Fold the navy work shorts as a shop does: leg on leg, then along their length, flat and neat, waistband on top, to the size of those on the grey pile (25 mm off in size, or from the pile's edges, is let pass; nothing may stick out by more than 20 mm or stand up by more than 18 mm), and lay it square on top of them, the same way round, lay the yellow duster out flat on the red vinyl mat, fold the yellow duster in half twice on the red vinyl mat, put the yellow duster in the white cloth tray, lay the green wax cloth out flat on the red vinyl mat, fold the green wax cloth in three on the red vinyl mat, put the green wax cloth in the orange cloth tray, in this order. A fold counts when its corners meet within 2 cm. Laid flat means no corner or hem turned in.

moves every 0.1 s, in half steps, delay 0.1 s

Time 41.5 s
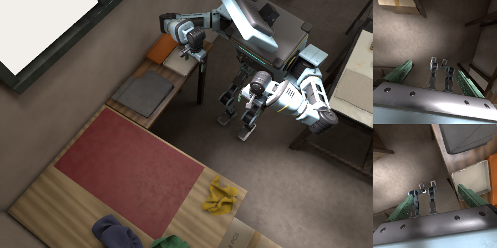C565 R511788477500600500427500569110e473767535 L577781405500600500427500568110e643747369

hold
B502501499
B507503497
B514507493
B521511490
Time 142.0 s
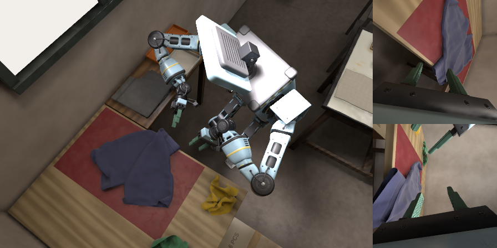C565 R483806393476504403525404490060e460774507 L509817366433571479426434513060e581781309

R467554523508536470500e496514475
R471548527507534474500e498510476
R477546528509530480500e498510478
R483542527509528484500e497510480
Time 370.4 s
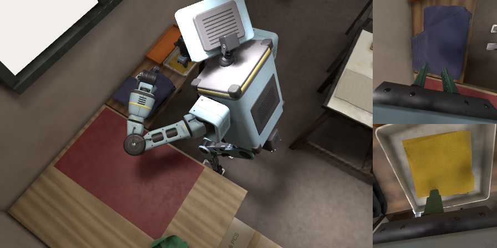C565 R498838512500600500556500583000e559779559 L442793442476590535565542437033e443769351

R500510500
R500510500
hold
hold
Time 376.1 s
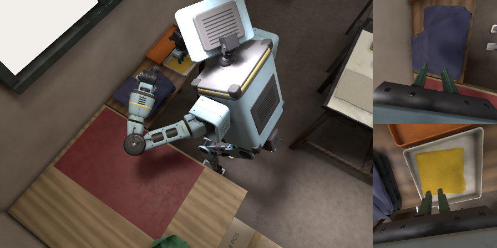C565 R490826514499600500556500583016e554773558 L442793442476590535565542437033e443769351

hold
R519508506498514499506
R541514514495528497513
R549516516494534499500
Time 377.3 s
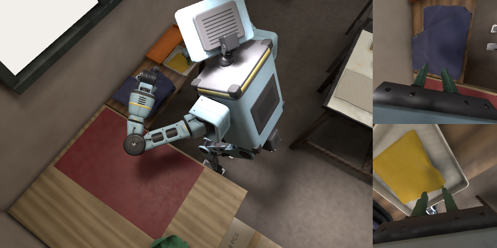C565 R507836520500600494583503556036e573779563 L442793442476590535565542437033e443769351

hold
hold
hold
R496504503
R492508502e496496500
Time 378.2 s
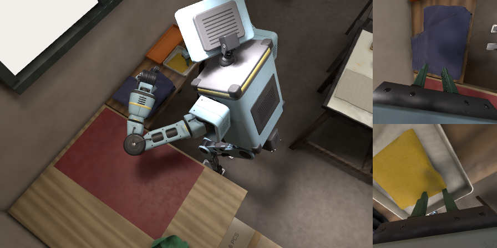C565 R506840521500600494583503556036e572780563 L442793442476590535565542437033e443769351

hold
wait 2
R502508501
R500508500498500499504
hold
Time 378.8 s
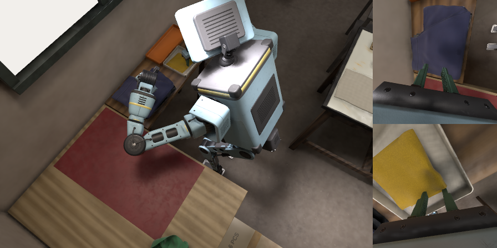C565 R506840521500600494583503556036e572780563 L442793442476590535565542437033e443769351

R498508499500500500505
R497508498
hold
R499508497
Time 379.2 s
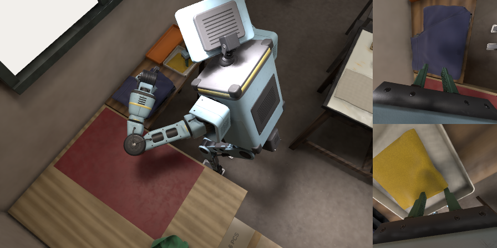C565 R505840520500600494583503556044e572780563 L442793442476590535565542437033e443769351

hold
hold
R500508500498500499500
R498508499498500499503
R497508498500500500507
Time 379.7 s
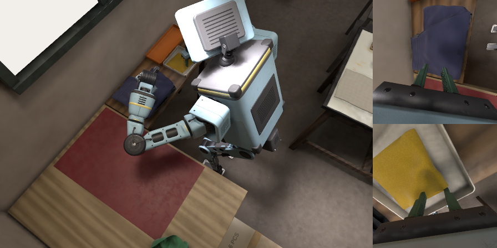C565 R505840520500600494583503556044e571780563 L442793442476590535565542437033e443769351

R497508496
R499508497498500499503
R497508498
hold
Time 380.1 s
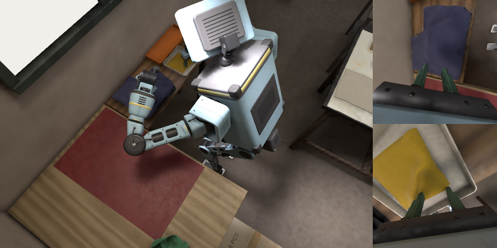C565 R505840520501600495583503556054e570780563 L442793442476590535565542437033e443769351

R499508497
hold
hold
R499504497504500500500
R497498496509500500500
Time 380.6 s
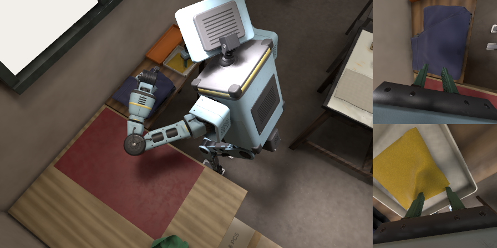C565 R504840520501600495583502556054e570780562 L442793442476590535565542437033e443769351

R491498491506496501500
R487500486503492499500
R484500484500492500500
R482500483500492500500
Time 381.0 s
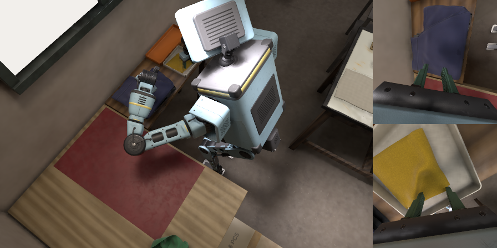C565 R502839517501600499581500559054e566780561 L442793442476590535565542437033e443769351

R484500484502490501500
R485500482502490501500
R485500482502490501500
R485496485503492499494
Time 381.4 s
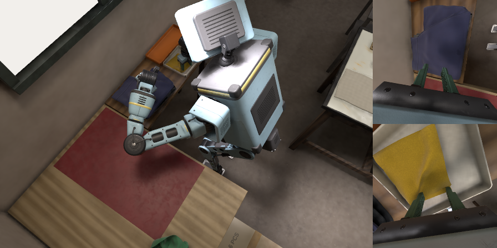C565 R499839513501600500576500565054e561781559 L442793442476590535565542437033e443769351

R491474492
R497448498500498500496e493470505
R497436501
R499442502
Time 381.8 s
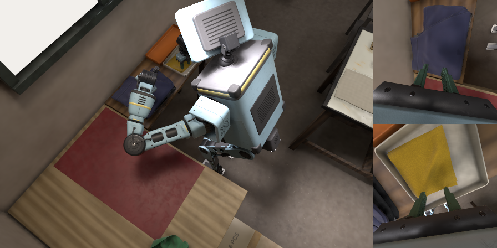C565 R497832512501600501574499567044e558777559 L442793442476590535565542437033e443769351

R497464501
R500488500
hold
hold
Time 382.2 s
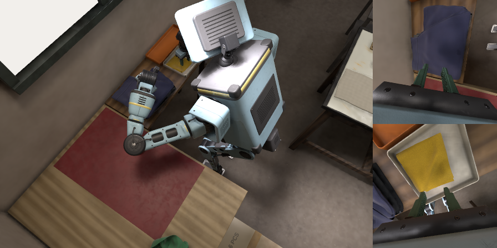C565 R497825512501600501574499567044e557774559 L442793442476590535565542437033e443769351

R486520522500486500500
R472538542497474501500
R469546551497468501500
R471544548499470502500
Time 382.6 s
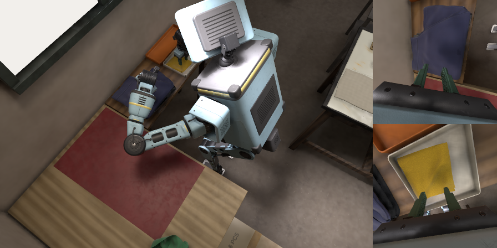C565 R493830518501600500565500576044e558775559 L442793442476590535565542437033e443769351

R480536532501482503500
R489528515502494501500
R495524509e498504499
R496522507500500500500
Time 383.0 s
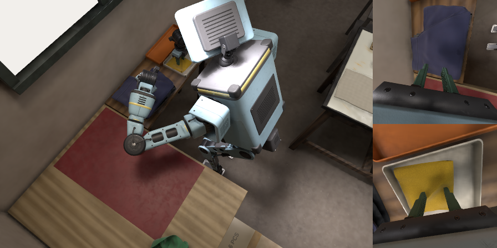C565 R489838524500600500556500583044e558778559 L442793442476590535565542437033e442769351

R497512505
R501506503
R506508506
R511506509
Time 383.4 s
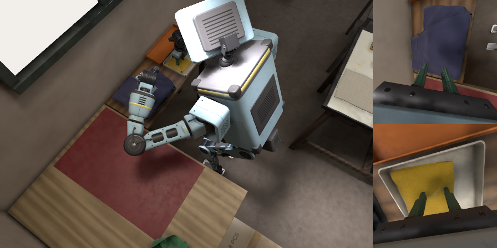C565 R489839525500600500556500583044e558779559 L442793442476590535565542437033e442769351

R515506511
R516506512
R517506510
R517504510
